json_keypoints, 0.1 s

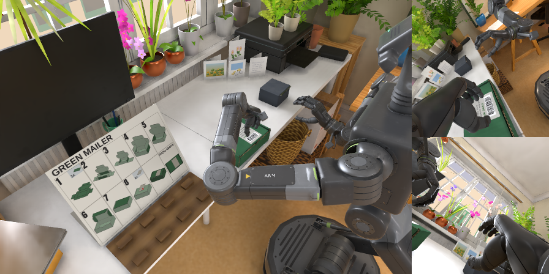R 379 -215 846, 95 0 -31, 31 0 95, 62, tips 15 8 125, 21 85 125, 4 85 125, -12 86 122, -28 88 109. L 460 20 854, -3 -4 -100, -5 100 -4, 42, tips 15 -17 125, 21 -74 125, 4 -74 125, -13 -74 122, -28 -76 109. Base. Camera 52 760 1609, 48 -54 -69, -76 -65 -2
{"right": {"points": [265.0, -215.4, 883.0, 366.6, -214.8, 807.2, 391.8, -214.9, 885.4], "thumb": [15.3, 8.2, 124.7], "index": [20.8, 85.3, 125.4], "middle": [4.0, 85.4, 125.2], "ring": [-12.5, 85.7, 121.8], "little": [-27.9, 87.7, 109.3]}, "left": {"points": [463.7, 24.8, 973.8, 458.7, 51.3, 852.8, 462.0, -10.6, 855.0], "thumb": [14.8, -16.7, 124.7], "index": [20.8, -73.5, 125.2], "middle": [4.2, -73.8, 125.2], "ring": [-12.8, -74.2, 121.6], "little": [-27.9, -76.1, 109.5]}, "base": [0.0, 0.0, 0.000]}

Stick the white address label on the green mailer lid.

{"right": {"points": [265.1, -215.1, 882.7, 366.7, -214.6, 806.6, 392.0, -214.6, 885.2], "thumb": [15.5, 7.9, 124.7], "index": [20.8, 85.5, 125.4], "middle": [4.1, 85.6, 125.2], "ring": [-12.4, 85.9, 121.8], "little": [-27.7, 87.7, 109.3]}, "left": {"points": [454.1, 60.0, 998.7, 446.8, 89.6, 877.5, 458.4, 20.5, 880.2], "thumb": [14.8, -12.7, 124.7], "index": [20.8, -81.5, 125.2], "middle": [4.1, -80.8, 125.2], "ring": [-12.8, -82.2, 121.6], "little": [-27.9, -83.1, 109.5]}, "base": [0.0, -0.1, 0.000]}
